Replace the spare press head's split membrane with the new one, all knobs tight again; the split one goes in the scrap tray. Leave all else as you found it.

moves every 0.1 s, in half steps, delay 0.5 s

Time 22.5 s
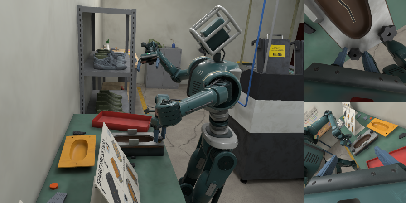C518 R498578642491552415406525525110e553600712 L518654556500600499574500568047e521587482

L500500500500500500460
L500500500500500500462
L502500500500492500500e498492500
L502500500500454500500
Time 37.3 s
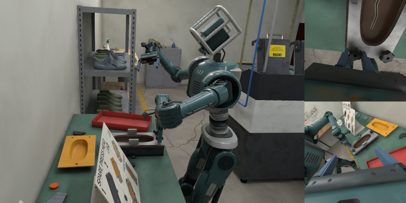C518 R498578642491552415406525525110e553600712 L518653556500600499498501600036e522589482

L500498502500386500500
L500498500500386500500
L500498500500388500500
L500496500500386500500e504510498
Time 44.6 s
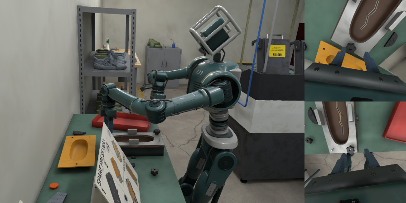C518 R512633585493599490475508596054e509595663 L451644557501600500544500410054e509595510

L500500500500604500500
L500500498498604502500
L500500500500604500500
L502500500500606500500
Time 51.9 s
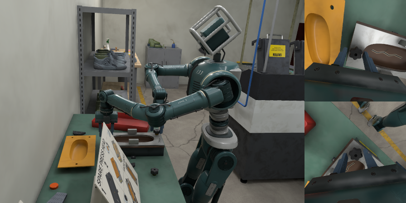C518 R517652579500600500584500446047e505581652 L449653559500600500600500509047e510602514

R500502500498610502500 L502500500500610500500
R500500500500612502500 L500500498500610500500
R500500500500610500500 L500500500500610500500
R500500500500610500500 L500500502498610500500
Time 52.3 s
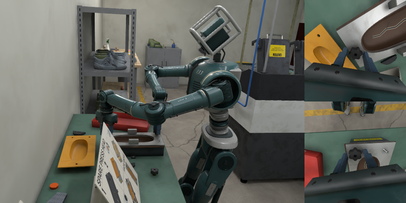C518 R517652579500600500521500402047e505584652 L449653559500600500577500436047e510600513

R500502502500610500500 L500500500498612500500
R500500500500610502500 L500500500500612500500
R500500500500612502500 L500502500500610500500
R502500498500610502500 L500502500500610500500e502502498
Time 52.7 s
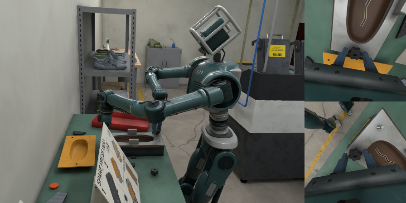C518 R517652579500600500436500423047e506589653 L449653559500600500497500400047e509597513

R502502500500610500500 L500500500500610500500
R500502500498610500500 L500500500500610500500
R500502502500612500500 L500500500500612500500
R500500500500610502500 L500500500500612500500
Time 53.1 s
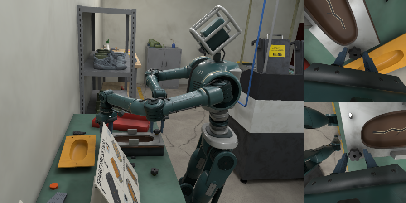C518 R516653579500600500401500483047e506592653 L449653559500600500433500426047e509595513

R500500500500610502500 L500500500498610502500
R500500500500610500500 L500500500498610502500
R502502500500612500500 L502502500500612500500
R500502500500612500500 L500502500500610498500
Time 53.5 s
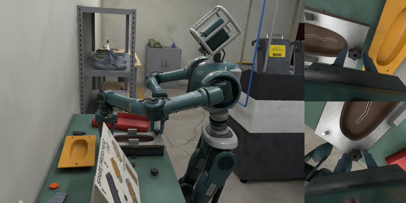C518 R517653579500600500419500559047e507597654 L449654559500600500400500497047e508595512

R500502500500610500500e508520498 L500502498498610500500
R500502500500610500500 L500500500498610500500
R500500500502604502500 L500500500500604500500
R502500500502566500500 L500500500500566500500
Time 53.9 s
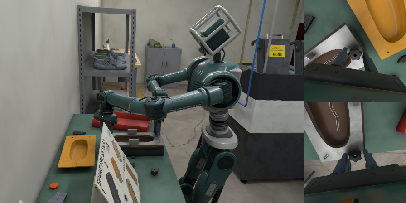C518 R517653579500600500486500599047e509602654 L449654559499600500428500570047e508593512

R500500500500526500500 L500500500500526500500
hold
R500500500500500500460 L500500500500500500460
R500500500500498500460 L500500500500500500460
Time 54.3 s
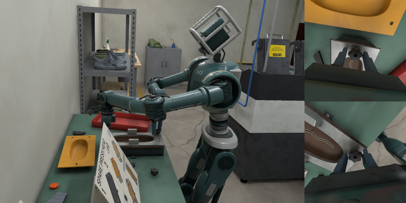C518 R516653579500600499562500578047e511607654 L450654559500600500501500600047e508592512

R500500500500498500460 L500500500500500500460
R500500500500500500463 L500500500500498500463
R500500500500492500500 L500500500500492500500
R500500500500454500500 L500500500500454500500
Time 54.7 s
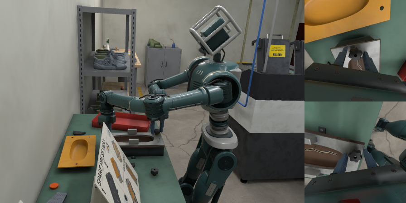C518 R516653579500600500583500556047e512609653 L449654559500600500530500595047e508591512

R500498500500414500500 L500500500500414500500
R500498500500392500500 L500498500500392500500
R500498500500388500500 L500498500502388500500
R500498500500388498500 L500498500502388500500
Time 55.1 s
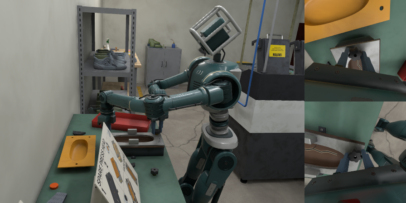C518 R516653579500600500582500557036e512609653 L449654559500600500529500596036e508591512

R500496500500388498500 L500498500502388500500
R500496500500388500500 L500498500502388500500
R500496502500388500500 L500496500502388500500
R500496502500388500500 L500496500502388500500
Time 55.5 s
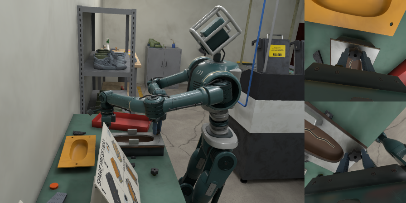C518 R516653579500600500544500590036e510605654 L449654559500600500479500598036e508592512

R500494502500388500500 L500496500502388500500e506514498
R500494502500388500500 L500496500502388502500
R500494502502388500500 L500494500502388502500
R498494502502388500500 L500494500502388502500
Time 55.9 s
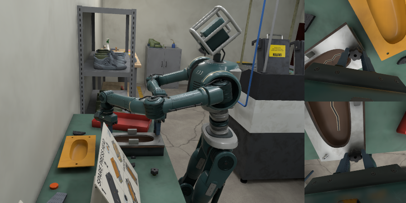C518 R517653579500600500455500589036e508598654 L449654559500600499410501543036e508593512

R498494502502386500500 L500494500502386502500
R498492502502386500500 L498494500502386500500
R498492502502388500500 L498494500502388500500
R498492502502388500500 L498492500502388500500
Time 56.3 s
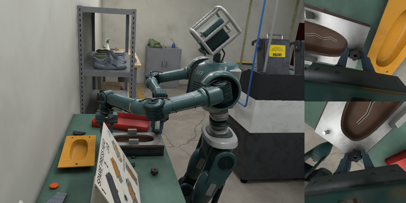C518 R517653579500600500404500529036e507593653 L450654559501600500407500464036e509595512

R498492502502388500500 L498492500502388500500
R496492502502388500500 L498492500502388502500
R496490500502388500500 L498492500502388502500
R496490500502388500500 L498492500502386502500
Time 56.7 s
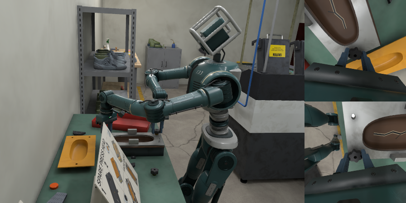C518 R517653579500600500409500459036e506590653 L450654559500600500453500412036e509597513

R496490500502388500500 L498490500502388502500
R496490500500388502500 L498490500502388502500
R496490500500388502500 L498490500502388502500
R496488500500388502500 L498490500502388502500e504514504
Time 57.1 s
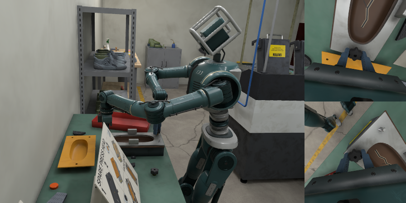C518 R517653579500600499467499405036e505587653 L450654559501600499532499405036e509598513

R496488498500394502500 L498490500502394502500e504514504
R496488498500432502500 L498488500502432502500e504506500
L498490500502474502500e502500498
hold
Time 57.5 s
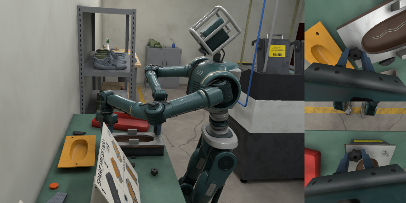C518 R517653579501600500555500417036e505583652 L450654559501600499595499467036e510601514

hold
R496488498500500502514 L498490500500500502515
R496488498500500502511 L498490500500500502511
L500496500
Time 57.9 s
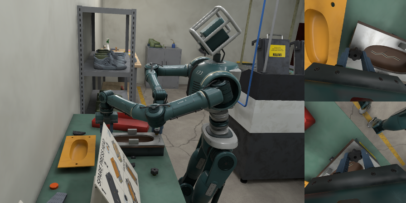C518 R517653579500600500592500462036e505581652 L450654559501600500597499525036e510603515

hold
R500502500500508500500 L500502500500508500500
R500500500500546500500 L502500500500546500500
R502500500500586500500 L502500500500586500500
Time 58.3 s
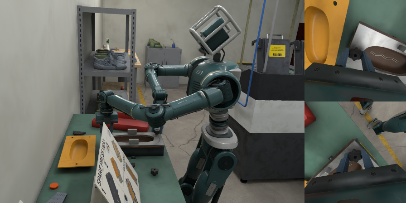C518 R517652579500600500593500464044e504580651 L449653559500600500596500528046e510602515

R500500500500606500500 L500500500500606500500
R500502500500610500500 L500502500498610500500
R500502500498612500500 L500502500498612500500
R500500500498612500500 L500500500500612500500
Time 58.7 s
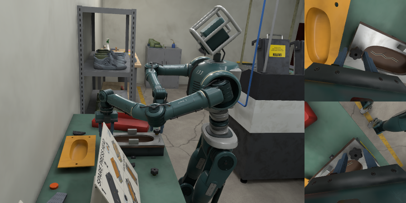C518 R516652579500600500592500462047e505580651 L449653559500600500597500526047e510602515

R500500502500610500500 L500500500500610500500
R500500500500610500500 L500500500500610500500
R500502500500610500500 L500500500498612502500
R500502500500612500500 L500500500500612502500
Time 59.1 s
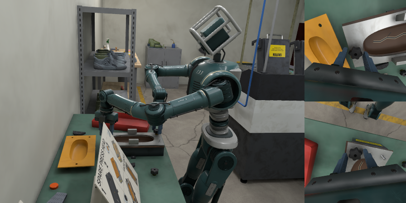C518 R517652579500600500546500411047e505583652 L449653559500600500591500458047e510600514

R500500500500612500500 L500502500500610500500
R500500500500610502500 L500502500498610500500
R500502500500610502500 L500500500498612500500
R502500500500610500500 L500500500500612500500
